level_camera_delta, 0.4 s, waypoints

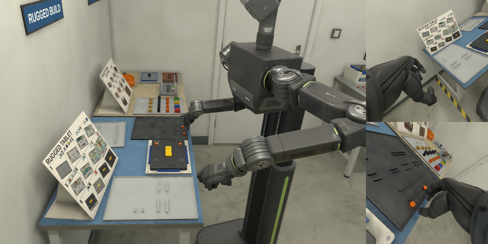R 49 820 1533, -6 100 4, -22 -6 97, 26, tips 13 20 105, 20 59 105, 5 58 106, -8 34 55, -18 33 50. L 110 569 708, 4 95 31, 99 0 -12, 26, tips 13 -13 90, 13 -66 92, 6 -36 62, -8 -34 55, -18 -32 50. Base. Camera 875, 1 46 89, 100 -3 0

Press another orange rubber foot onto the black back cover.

R498500499500500500501t500500500i500500500m500500500r500500500l501500499 L500500500500500500499i500501500m500500500r500499499l500499500 B500500500
